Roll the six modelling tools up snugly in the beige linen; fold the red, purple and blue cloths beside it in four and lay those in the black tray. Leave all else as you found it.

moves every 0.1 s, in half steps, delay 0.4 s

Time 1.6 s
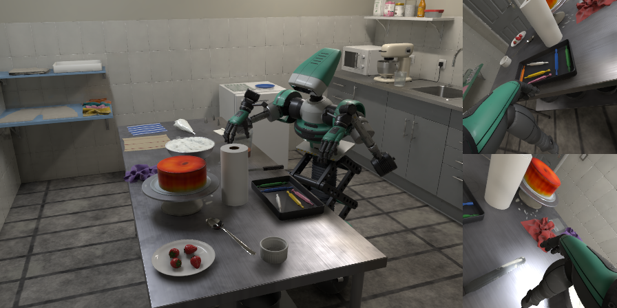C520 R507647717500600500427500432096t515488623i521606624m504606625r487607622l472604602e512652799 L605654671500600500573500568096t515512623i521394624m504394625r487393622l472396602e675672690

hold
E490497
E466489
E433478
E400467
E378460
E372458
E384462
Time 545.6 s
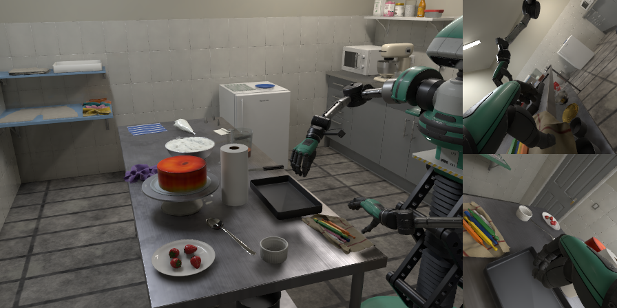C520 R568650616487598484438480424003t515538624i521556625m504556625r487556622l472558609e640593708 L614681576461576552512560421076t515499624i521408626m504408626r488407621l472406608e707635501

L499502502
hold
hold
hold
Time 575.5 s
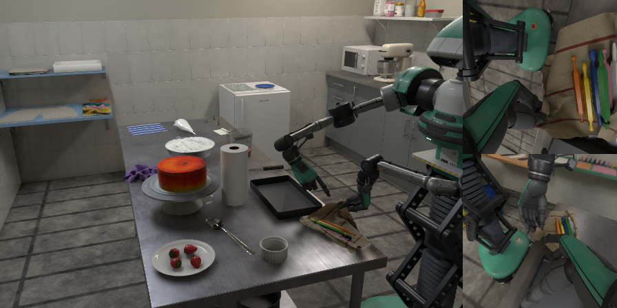C520 R580664612537587531540515410072t515488623i529610621m506540564r490538559l478537555e615605667 L603676588434562543433426503000t513459625i522448626m504450626r488453622l472451609e672621508

R494474504490520511500 L513524507
R495478502490516509500 L511518506
R497484503494512506500 L507512505
R497490501
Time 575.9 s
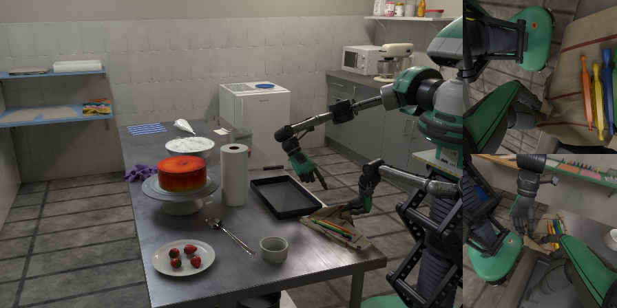C520 R578657613535591522529512405072t515488623i529610621m506540564r490538559l478537555e617604674 L605681590434562543433426503000t513459625i522448626m504450626r488453622l472451609e673623509

hold
hold
hold
hold
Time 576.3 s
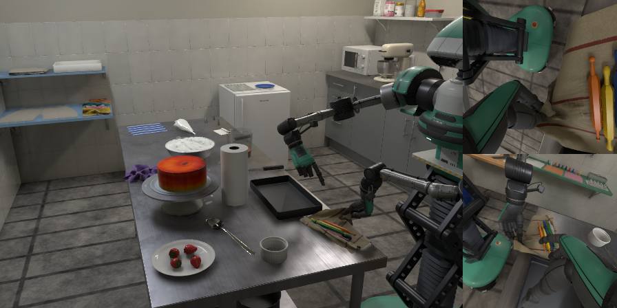C520 R577654613532593515520509402072t515488623i529610621m506540564r490538559l478537555e619603680 L607684591434562543433426503000t513459625i522448626m504450626r488453622l472451609e673624510

hold
Lt503486495
Lt502495498i499500500m500496500r499492501l498493502
Lt502513500i499484501m499482501r499481501l497482503
Lt502522500i500475500m500470502r499469501l500471500
Lt501526500i499477500m500477500r500479500l502477499
Lt500517499i500485498m500488498r501491499
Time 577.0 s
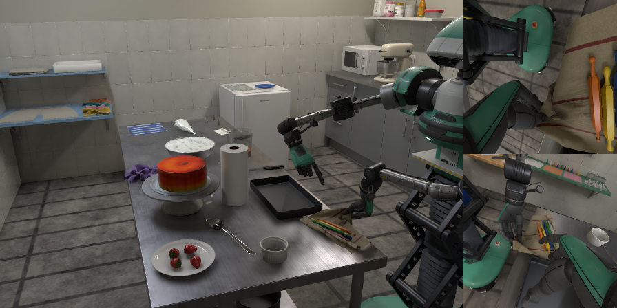C520 R577654613532593515520509402072t515488623i529610621m506540564r490538559l478537555e619603680 L607684591434562543433426503000t513459625i522448626m504449626r487451622l472449609e673624509

Lm500497498r501495498l501494499
Ll501497499
Li500499500
Lr500499500
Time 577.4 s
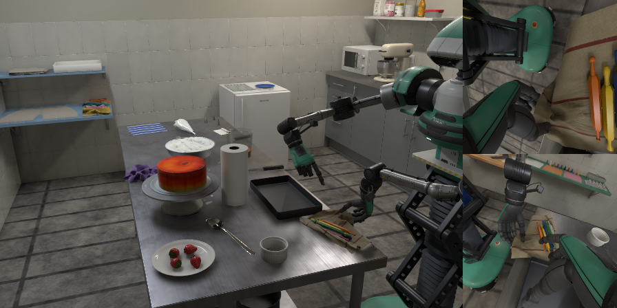C520 R577654613532593515520509402072t515488623i529610621m506540564r490538559l478537555e619603680 L607684590434562543433426503046t515483625i521423626m504422626r487424623l472421610e673624509

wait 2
L502502501
hold
L502504501
hold
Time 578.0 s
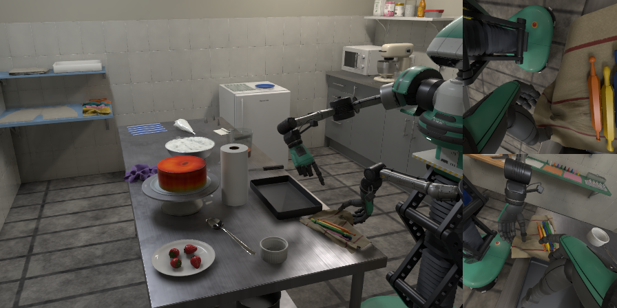C520 R577654613532593515520509402072t515488623i529610621m506540564r490538559l478537555e619603680 L607684590434562543433426503050t515486624i521421625m504421625r487420621l473418609e673624509

L502504501
L506504500
L513506500
L519504500
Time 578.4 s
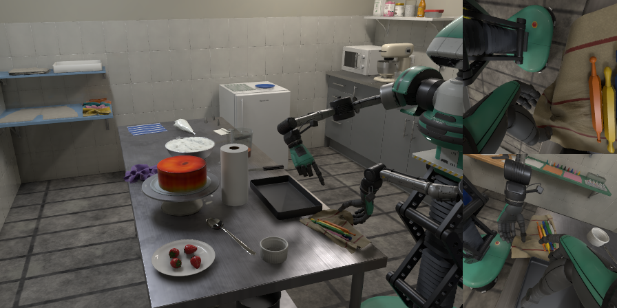C520 R577654613532593515520509402072t515488623i529610621m506540564r490538559l478537555e619603680 L607684591434562543433426503050t515486624i521421625m504421625r487420621l473418609e674625510

L525504500
L529502497
L531500496
L527496495
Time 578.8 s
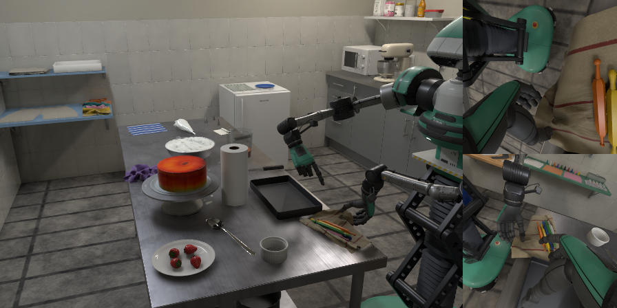C520 R577654613532593515520509402072t515488623i529610621m506540564r490538559l478537555e619603680 L609685591434562543433426503050t515486624i521421625m504421625r487420621l473418609e675625509

L522492497
L511494498
hold
hold
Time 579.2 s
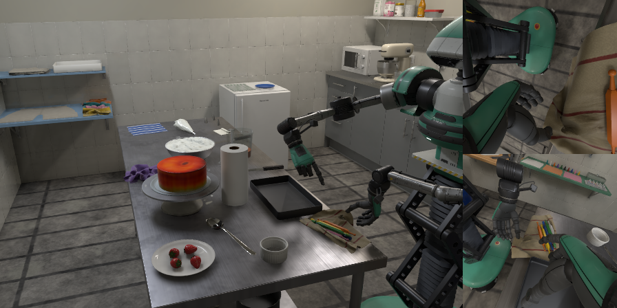C520 R577654613532593515520509402072t515488623i529610621m506540564r490538559l478537555e619603680 L615685590434562543433426503050t515486624i521421625m504421625r487420621l473418609e678626506

hold
Ri499499501m500499504r500500501
Ri496498502m499500523r500495511l501498503
Ri494497502m499526552r498509545l501498528
Ri493496502m499559554r495547561l498522551
Rm499557534r496570547l491563544
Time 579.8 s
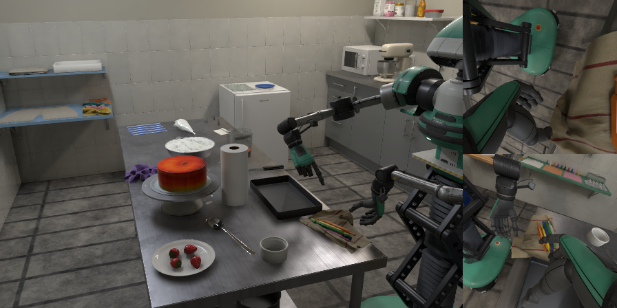C520 R577654613532593515520509402072t515488623i529610621m506540564r490538559l478537555e619603680 L617685590434562543433426503050t515486624i521421625m504421625r487420621l473418609e679626505

Rm499536509r498560517l493565519
Rm499519500r502529499l496539499
Rr501510498l501513495
Rl500505497
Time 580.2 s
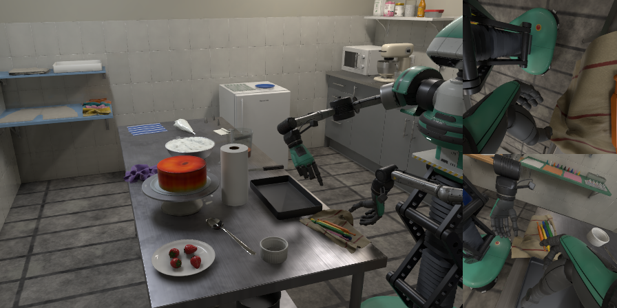C520 R577654613532593515520509402090t515487623i522607624m505577623r487561617l479545598e619603680 L617685590434562543433426503050t515486624i521421625m504421625r487420621l473418609e679626505

Rt500507502i500497501m500497500r500497500l500502499 Lt500497500i500503500m500503500r500503500l500503500
Rt500513502i500492502m500490500r500490500l500496502 L503494499503498499500t500496500i500502500m500501500
Rt500516501i500489501m500489500r500488500l500490505 L504488495505494498500t500492500i500504500m500502500
R498498499i500488500m500489500r500489500l500496502 L507478492511490493500t500499500i500501500
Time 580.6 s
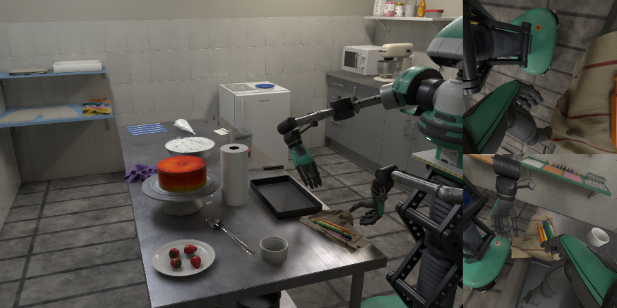C520 R577654613532593515520509402096t515488623i521606624m504605626r487606622l473600605e619603680 L617685590434562543433426503050t515486624i521421625m504421625r487420621l473418609e679626505

Rt500509499i500491499m500489499r500488500l500495502 L510470489514486490500
R498496499t500511500i500490500m500488500r500488500l500492502 L512460485519482488500m500501500
R498496499t500508500i500488500m500488500r500488500l500490502 L512458483520480486500
R499496497499502502500t500506500i500488500m500490500r500495500l500492501 L510458482517478487500
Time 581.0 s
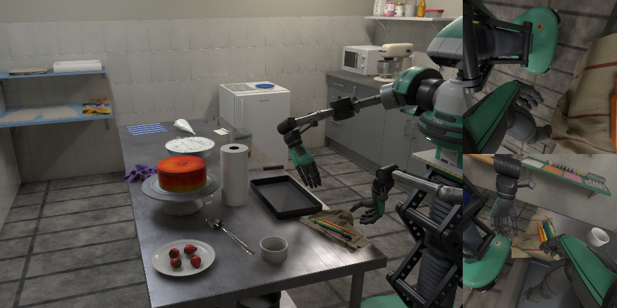C520 R577654613532593515520509402078t515502625i521595626m504596626r487596622l472595607e619603680 L617683589434561543432427499042t515480624i521424625m504423625r487423621l473421609e680625504

R499498497497504501500t500503500i500495500m500495500r500495500l500495500 L508464484513476488500
R498498499497506501500t500503500i500497500m500497500l500495500 L505472485507472487500
R498498499497506501500t500499500m500499500r500497500l500496500 L501480485500470487500
R498500499497508503500t500505500i500496500m500498500 L498484487496468486500
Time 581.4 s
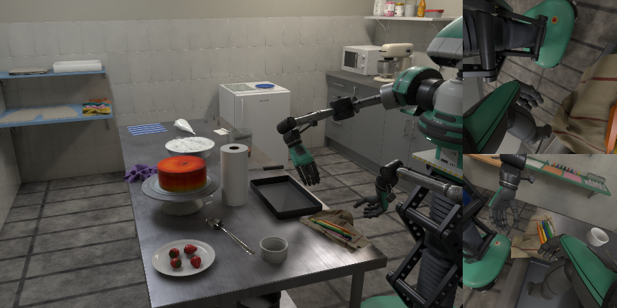C520 R576653613532594515519509402051t515514624i521579625m504579625r487580622l472584609e619603679 L620674585434562541426436478044t515483624i521424625m504424625r487423621l473421609e685624498

R499502497497508503500t500501500i500499500m500499500 L496486486494468487500
R497502497497510503500t500504500i500498500m500499500 L496488486492466487500
R497500497495510502500t499500500i500501500m500501500 L498490487492466487500
R497500497495510502500 L498490489492466487500
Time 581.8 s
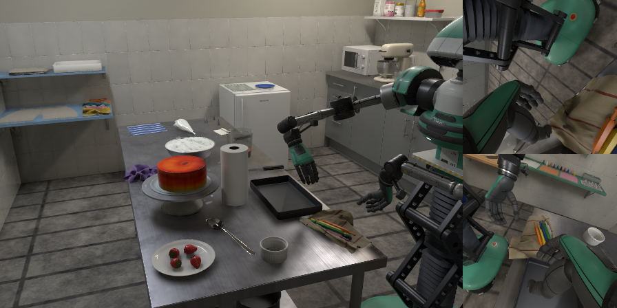C520 R576653612532594512516507402047t515515624i521577625m504577625r487577622l472579609e620603681 L620670582432567530427443463044t515483624i521424625m504424625r487423621l473421609e686623497

R499500497497508503500t500499500 L498490489492468487500
R499500496496508505500e505494515 L494488487490468486500
R499500496496510505500 L494488487490466486500
R499498497497510503500 L494488487492466487500
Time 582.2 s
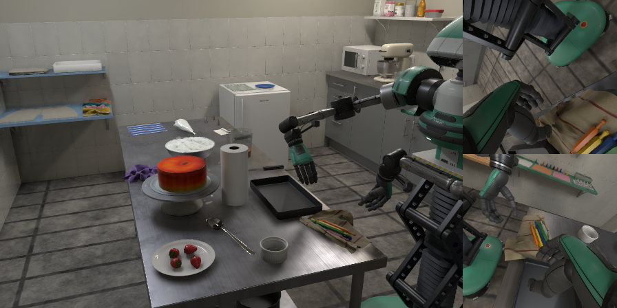C520 R575653612530595507509505400043t515518624i521575625m504576625r487577622l472579609e621603683 L620668578434575510432447449044t515483624i521424625m504424625r487423621l473421609e683623499

R499500497497510503500 L495490485492468487500
R499500497495510502500 L495490485492468487500
R499500497495508502500 L495488485492466487500
R497500497497508503500 L495488485492466487500
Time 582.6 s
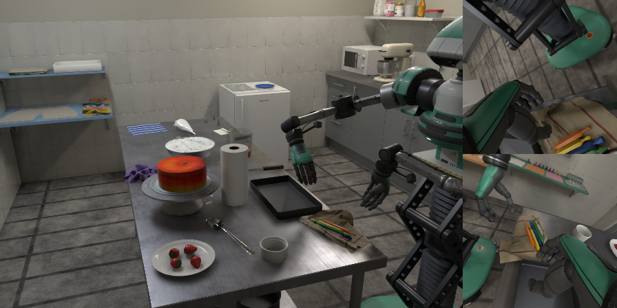C520 R575653611528596503502503400044t515517624i521576625m504577625r487577622l472579609e622602686 L619666575442581490441450437044t515483624i521424625m504424625r487423621l473421609e679623502

R497500497497510503500 L494490487492468487500
R499500497497510503500 L494490487492468487500
R499498497495510502500 L492490487492466487500
R499500497495510502500 L493490485492466487500
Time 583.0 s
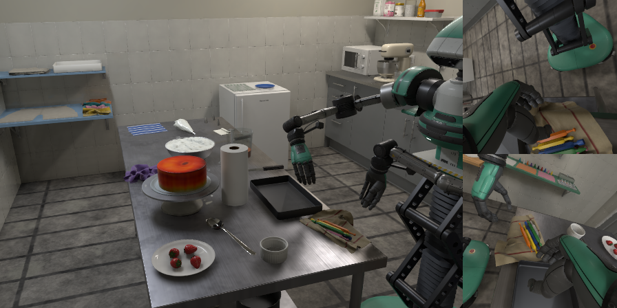C520 R575653610526597498495499400044t515517624i521576625m504577625r487577622l472579609e624603688 L618664571455585473453452426044t515483624i521424625m504424625r487423621l473421609e676623505

R499502496497508503500 L493492483494466487500
R500502494498510506500 L493492483497466490500
R500500494496510505500 L492492480498466493500
R501502492496510505500 L491494478501466496500
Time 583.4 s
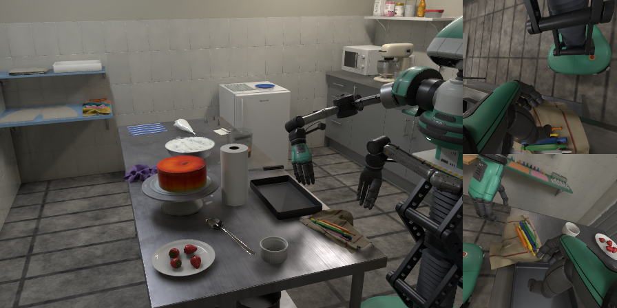C520 R574653609524597494488497401044t515517624i521576625m504577625r487577622l472579609e626603691 L618662568472587459466451419044t515483624i521424625m504424625r487423621l473421609e672622508

R500504489499512504500 L487496476504466499500
R500504489499512504500 L486496474508464501500
R500502489498512506500 L486496474508464503500
R500502489498512506500 L490496475508464503500
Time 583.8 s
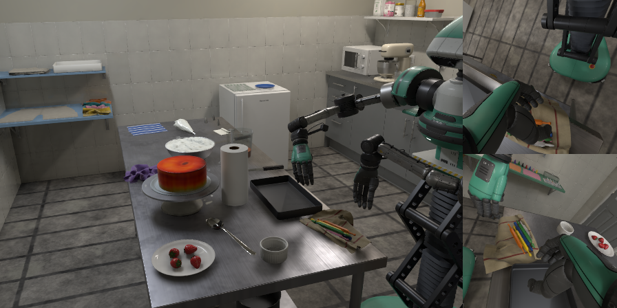C520 R574654608520597490481494402044t515517624i521576625m504577625r487577622l472579609e627603693 L617660564489587452484451414044t515483624i521424625m504424625r487423621l473421609e672622508

R500502489500512506500 L489496477508464503500
R500502489499512504500 L487494476508464503500
R500502489499512504500 L488496475506464502500
R500502489498512506500 L488496473506464502500
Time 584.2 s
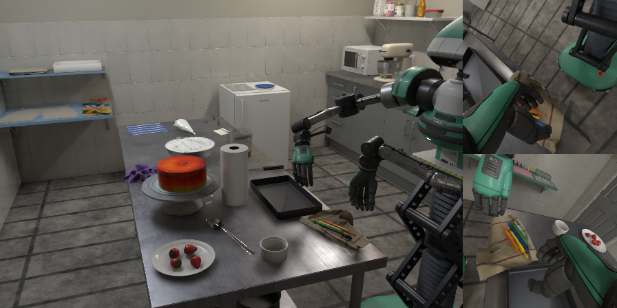C520 R573655605515598487472492404044t515517624i521576625m504577625r487577622l472579609e628603694 L614660558502590457510457411044t515483624i521424625m504424625r487423621l473421609e675623506

R500502489498512506500 L488494473508464503500e517498483
R500502489498512506500 L490496473508466503500
R500504487498512506500 L490496473508466503500
R500504487498512506500 L490496475508464503500
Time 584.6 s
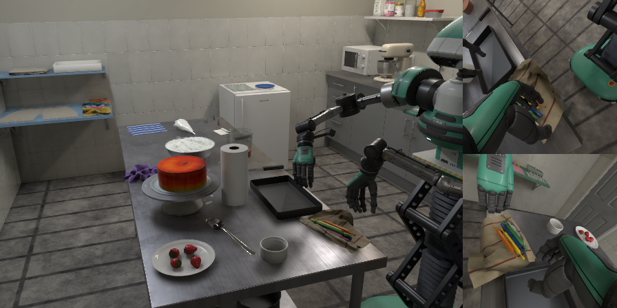C520 R573655603511598485465490407044t515517624i521576625m504577625r487577622l472579609e629602695 L612659554510592462531461414044t515483624i521424625m504424625r487423621l473421609e678624503

R498504487501512504500 L488496475507464505500
R498504487501512504500 L489500477506466506500
R498506487499512504500 L490504480506466508500
R500508487501512504500 L490504482507466511500
